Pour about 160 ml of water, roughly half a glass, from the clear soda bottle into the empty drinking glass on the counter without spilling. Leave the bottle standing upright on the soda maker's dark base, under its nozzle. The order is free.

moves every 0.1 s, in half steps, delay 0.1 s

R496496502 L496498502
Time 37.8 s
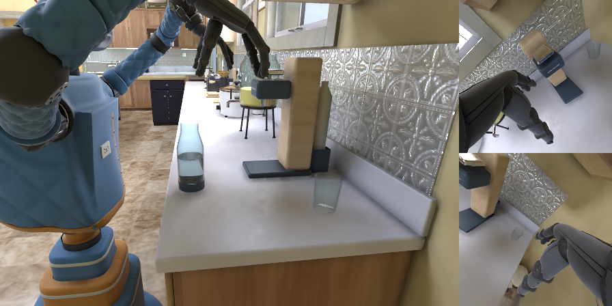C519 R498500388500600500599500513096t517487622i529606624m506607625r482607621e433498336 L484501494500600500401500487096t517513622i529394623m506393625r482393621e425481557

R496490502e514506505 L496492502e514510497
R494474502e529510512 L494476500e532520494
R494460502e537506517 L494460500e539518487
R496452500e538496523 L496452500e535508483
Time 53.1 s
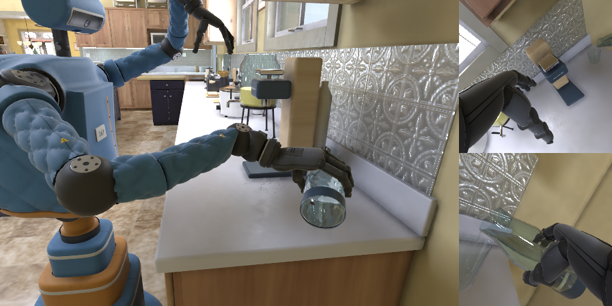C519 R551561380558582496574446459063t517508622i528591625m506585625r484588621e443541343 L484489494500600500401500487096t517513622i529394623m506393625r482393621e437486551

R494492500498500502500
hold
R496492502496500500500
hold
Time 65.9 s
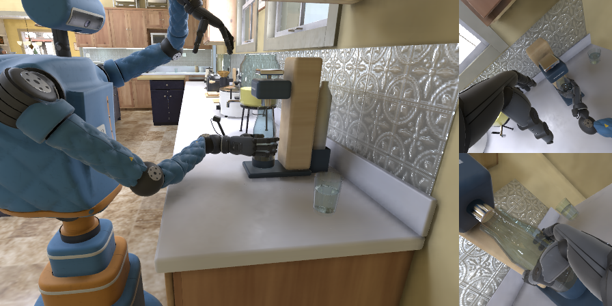C519 R533564481587500550550499413063t518509622i528591624m506585625r484588621e441572414 L484489495500600500401500487096t517513622i529394623m506393625r482393621e437486551

R498496498500500500500
hold
hold
hold
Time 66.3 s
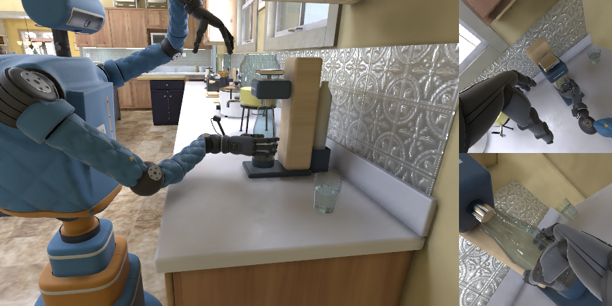C519 R533564481587501549549500413063t518509622i528591624m506585625r484588621e441572414 L484489495500600500401500487096t517513622i529394623m506393625r482393621e437486551

Rt501531495i499482500m500483497r500496500
Rt500509500i500495501m500495500r500499500
Rt500499500i500500501m500501500r500501500
Rt500499500i500500501m500501500r500501500
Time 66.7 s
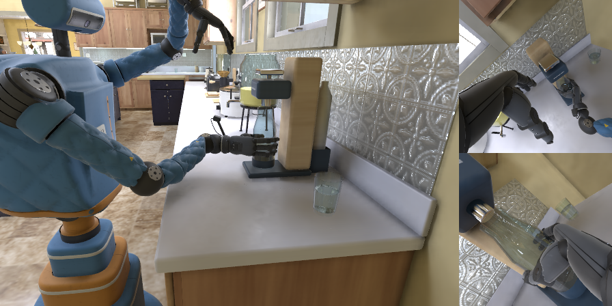C519 R533564481587501549549500413064t518509622i528592624m506586626r484589621e441572414 L484489495500600500401500487096t517513622i529394623m506393625r482393621e437486551

Rt500498500i500499501m500501500r500501500
Rt500498500i500499500m500501500r500502500
Rt500493500i500503500m500506499r499506500
Rt499487500i501509499m500512499r499510500
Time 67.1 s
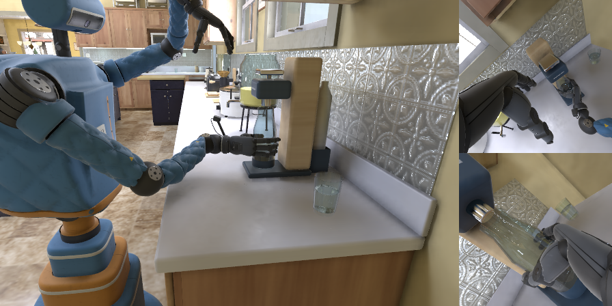C519 R533564481587501549549500413071t518505623i528596625m506588626r483591621e441572414 L484489495500600500401500487096t517513622i529394623m506393625r482393621e437486551

Rt499481498i501511498m500515499r499512500
Ri501508498m500514500
Rt500493499i501505498r499507500
Ri500502499
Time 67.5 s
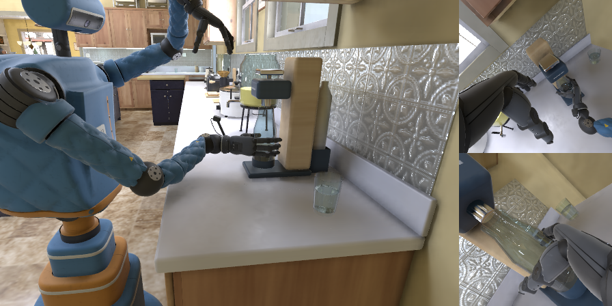C519 R533564481587500550550499413096t517487621i529608623m506605625r482604621e441572414 L484489495500600500401500487096t517513622i529394623m506393625r482393621e437486551

R498498498i500499501
Ri500497501
hold
Rt500501500i500498501
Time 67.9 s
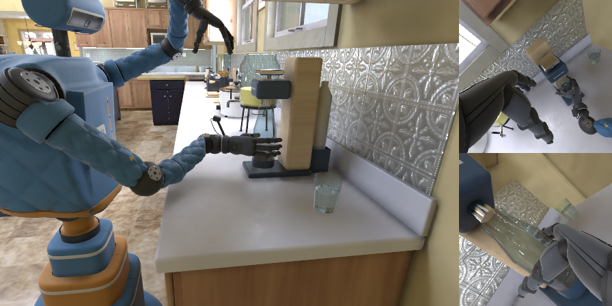C519 R533564481587500550550499413096t517486622i529607623m506607625r482607621e441572414 L484489495500600500401500487096t517513622i529394623m506393625r482393621e437486551

hold
hold
hold
hold
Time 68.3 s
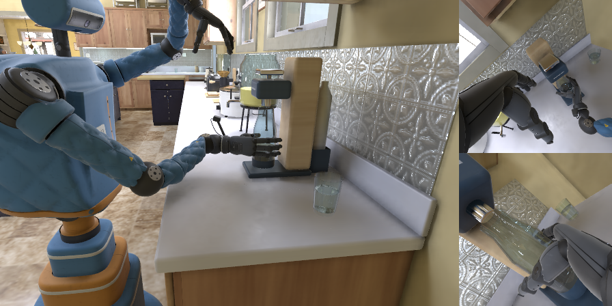C519 R533564481587500549549499413096t517487622i529607623m506607625r482607621e441572414 L484489495500600500401500487096t517513622i529394623m506393625r482393621e437486551

hold
hold
hold
hold
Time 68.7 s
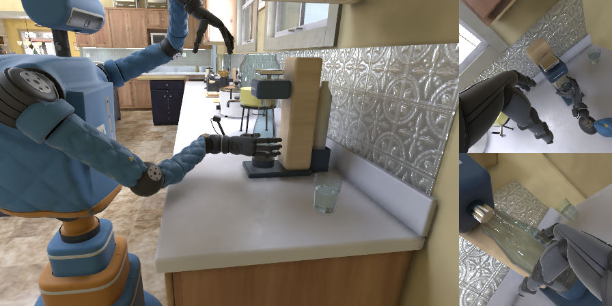C519 R533564481587501550550499413096t517487622i529607623m506607625r482607621e441572413 L484489495500600500401500487096t517513622i529394623m506393625r482393621e437486551

Ri500499500
hold
Ri500499500
hold
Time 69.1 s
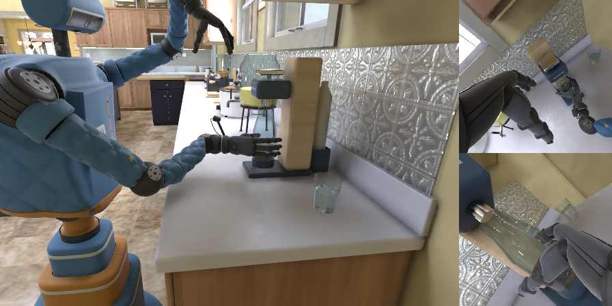C519 R533564481587501550550499413096t517487622i529605623m506607625r482607621e441572414 L484489495500600500401500487096t517513622i529394623m506393625r482393621e437486551

Ri500501500
hold
hold
hold
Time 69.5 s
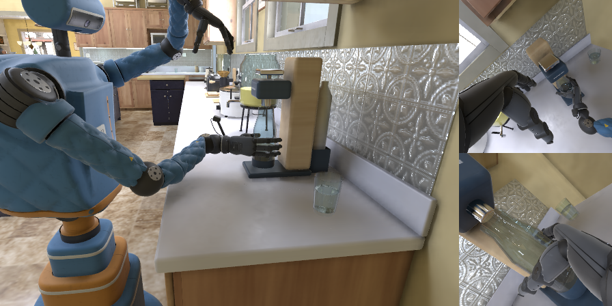C519 R533564481587500549549499413096t517487622i529607623m506607625r482607621e441572414 L484489495500600500401500487096t517513622i529394623m506393625r482393621e437486551

hold
hold
Ri500499500
hold
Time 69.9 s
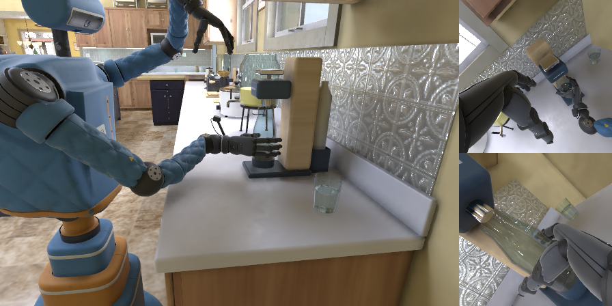C519 R533564481587500550550499413096t517487622i529607623m506607625r482607621e441572414 L484489495500600500401500487096t517513622i529394623m506393625r482393621e437486551

Ri500499500
hold
hold
Ri500501500
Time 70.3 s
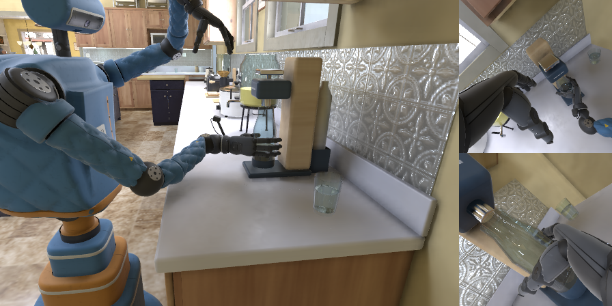C519 R533564481587500550550499413096t517487622i529606623m506607625r482607621e441572414 L484489495500600500401500487096t517513622i529394623m506393625r482393621e437486551

hold
hold
hold
hold
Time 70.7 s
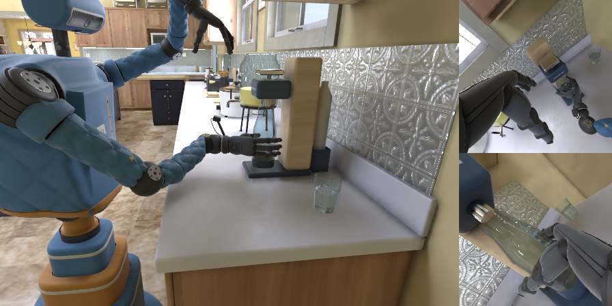C519 R533564481587500549549499413096t517487622i529607623m506607625r482607621e441572414 L484489495500600500401500487096t517513622i529394623m506393625r482393621e437486551

Ri500499500
hold
hold
hold
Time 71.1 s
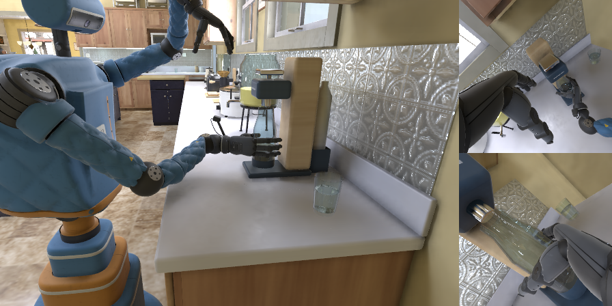C519 R533564481587500550550499413096t517487622i529606623m506607625r482607621e441572414 L484489495500600500401500487096t517513622i529394623m506393625r482393621e437486551

hold
hold
R494498496
R483498491e503502490
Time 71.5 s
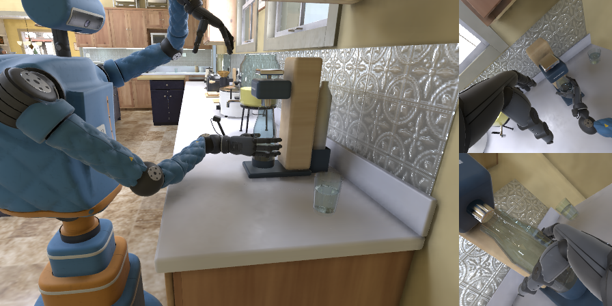C519 R533564481587500550550499413096t517487622i529606623m506607625r482607621e441572414 L484489495500600500401500487096t517513622i529394623m506393625r482393621e437486551

R471500484502502498500e498508478
R458496475
R444494468500500500500
R431492461
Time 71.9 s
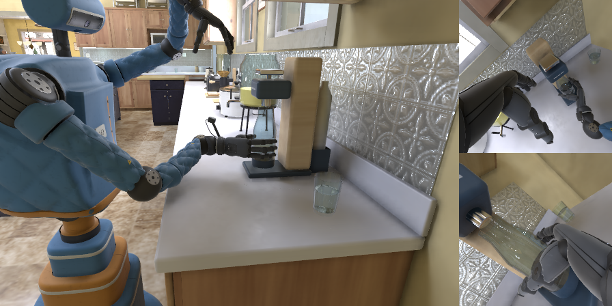C519 R527564478587500549549500413096t517487622i529606623m506607625r482607621e440574409 L484489495500600500401500487096t517513622i529394623m506393625r482393621e437486551

R427492457e474528448
R431494461e478522451
R441494466
R456494475
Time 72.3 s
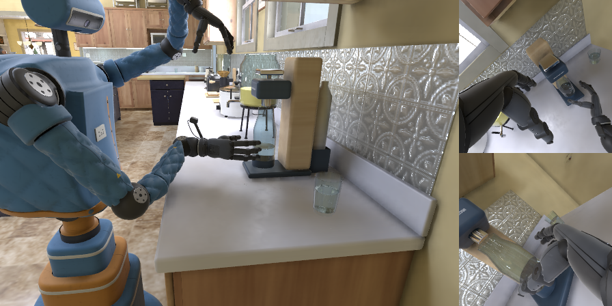C519 R512563469587500549549500413096t517487622i529606623m506607625r482607621e435581398 L484489495500600500401500487096t517513622i529394623m506393625r482393621e437486551

R471494484
R485496491
hold
R498498498
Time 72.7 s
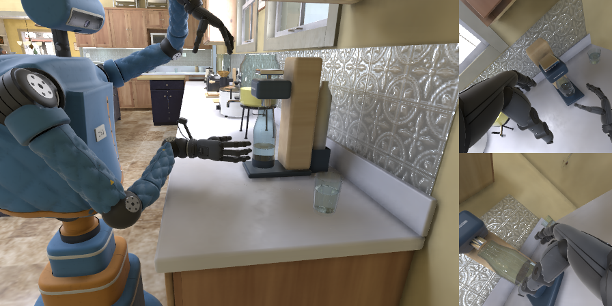C519 R505562465587500549549500413096t517487622i529606623m506607625r482607621e431583394 L484489495500600500401500487096t517513622i529394623m506393625r482393621e437486551

R498498500
hold
hold
R498496498
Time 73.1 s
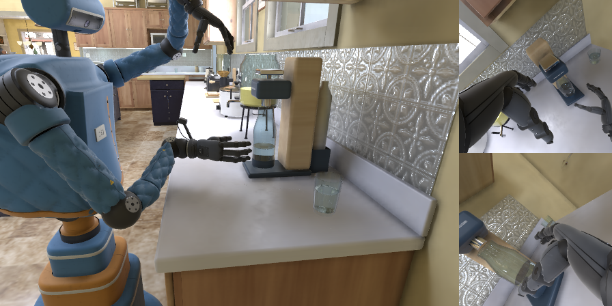C519 R505562465587500549549500413096t517487622i529606623m506607625r482607621e431583394 L484489495500600500401500487096t517513622i529394623m506393625r482393621e437486551

hold
hold
R498498498
hold
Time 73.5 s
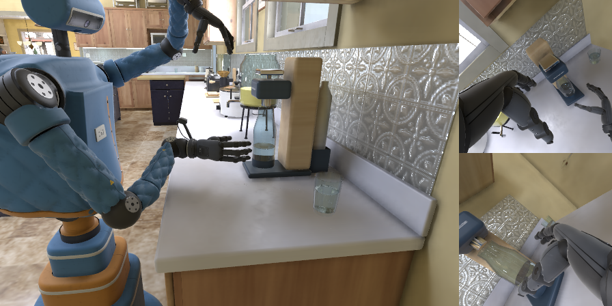C519 R505562465587500549549500413096t517487622i529606623m506607625r482607621e431583394 L484489495500600500401500487096t517513622i529394623m506393625r482393621e437486551

hold
hold
hold
hold
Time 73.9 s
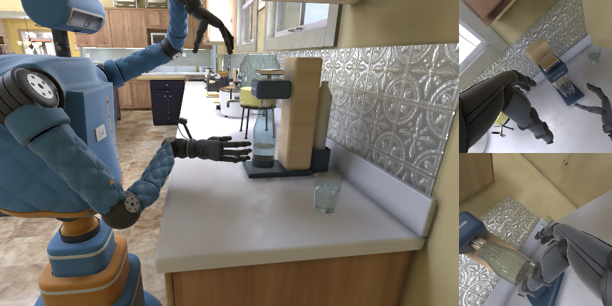C519 R505562465587500549549500413096t517487622i529606623m506607625r482607621e431583394 L484489495500600500401500487096t517513622i529394623m506393625r482393621e437486551

hold
hold
hold
hold
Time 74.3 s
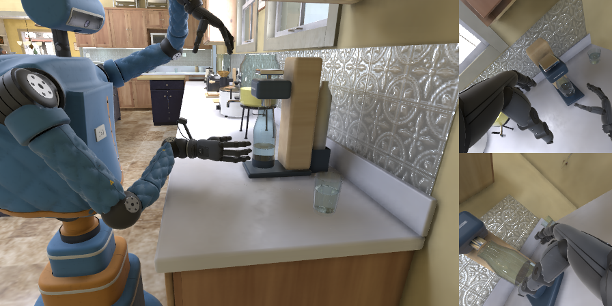C519 R505562465587500549549500413096t517487622i529606623m506607625r482607621e431583394 L484489495500600500401500487096t517513622i529394623m506393625r482393621e437486551

hold
hold
hold
hold
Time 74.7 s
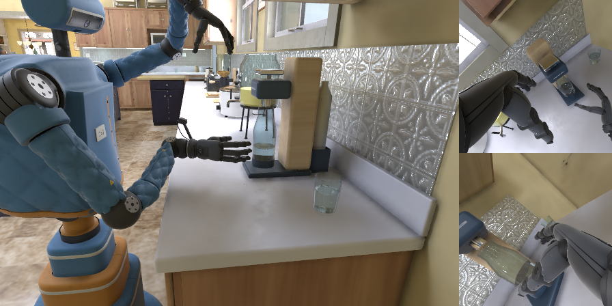C519 R505562465587500549549500413096t517487622i529606623m506607625r482607621e431583394 L484489495500600500401500487096t517513622i529394623m506393625r482393621e437486551

hold
hold
hold
hold
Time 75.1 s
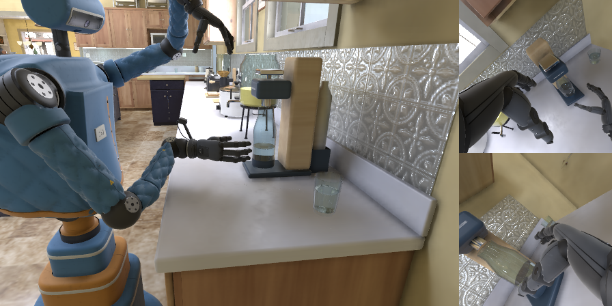C519 R505562465587500549549500413096t517487622i529606623m506607625r482607621e431583394 L484489495500600500401500487096t517513622i529394623m506393625r482393621e437486551

hold
hold
hold
hold
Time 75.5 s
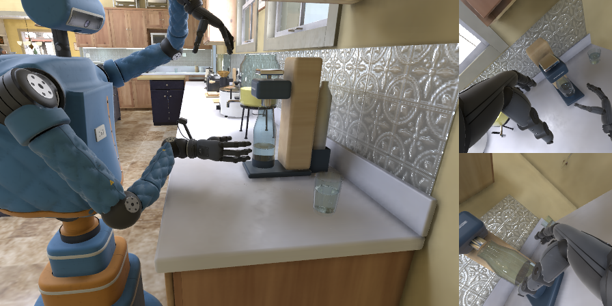C519 R505562465587500549549500413096t517487622i529606623m506607625r482607621e431583394 L484489495500600500401500487096t517513622i529394623m506393625r482393621e437486551

hold
hold
hold
hold
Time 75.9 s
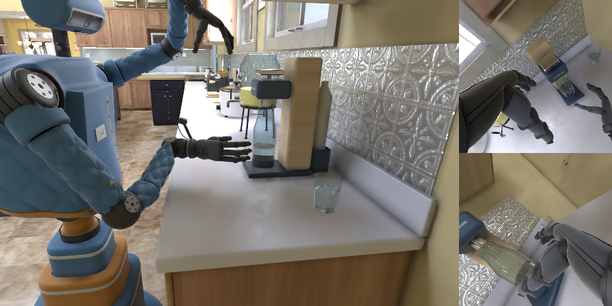C519 R505562465587500549549500413096t517487622i529606623m506607625r482607621e431583394 L484489495500600500401500487096t517513622i529394623m506393625r482393621e437486551

hold
hold
hold
hold
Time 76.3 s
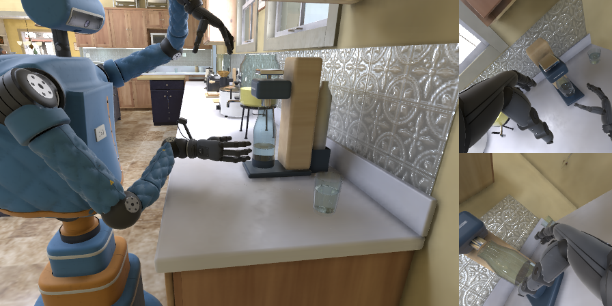C519 R505562465587500549549500413096t517487622i529606623m506607625r482607621e431583394 L484489495500600500401500487096t517513622i529394623m506393625r482393621e437486551

hold
hold
hold
hold
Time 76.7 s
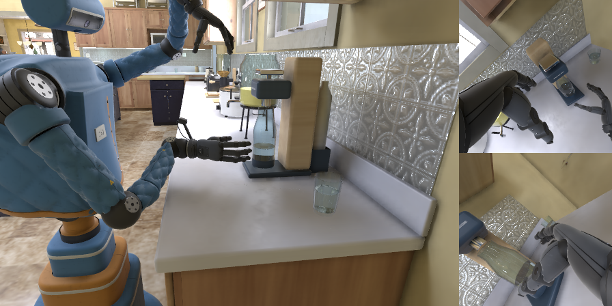C519 R505562465587500549549500413096t517487622i529606623m506607625r482607621e431583394 L484489495500600500401500487096t517513622i529394623m506393625r482393621e437486551

hold
hold
hold
hold
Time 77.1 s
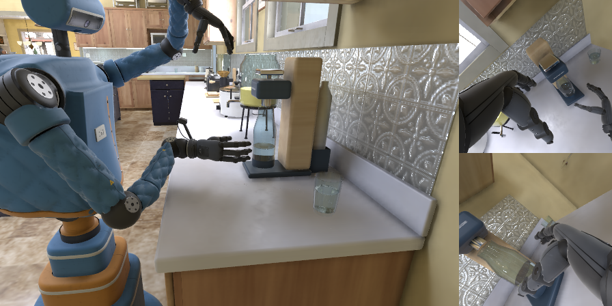C519 R505562465587500549549500413096t517487622i529606623m506607625r482607621e431583394 L484489495500600500401500487096t517513622i529394623m506393625r482393621e437486551

hold
hold
hold
hold
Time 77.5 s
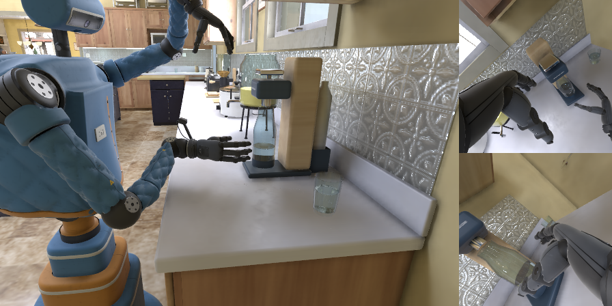C519 R505562465587500549549500413096t517487622i529606623m506607625r482607621e431583394 L484489495500600500401500487096t517513622i529394623m506393625r482393621e437486551

hold
hold
hold
hold
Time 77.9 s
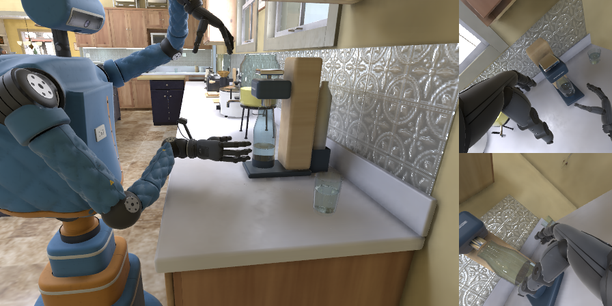C519 R505562465587500549549500413096t517487622i529606623m506607625r482607621e431583394 L484489495500600500401500487096t517513622i529394623m506393625r482393621e437486551

hold
hold
hold
hold
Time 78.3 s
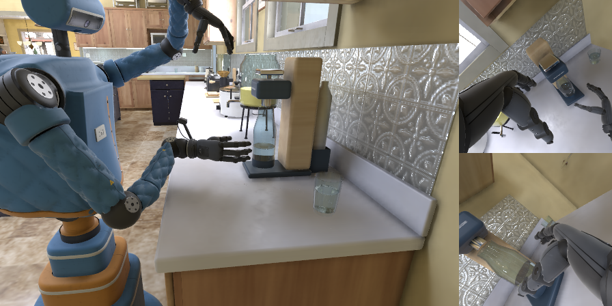C519 R505562465587500549549500413096t517487622i529606623m506607625r482607621e431583394 L484489495500600500401500487096t517513622i529394623m506393625r482393621e437486551

hold
hold
hold
hold
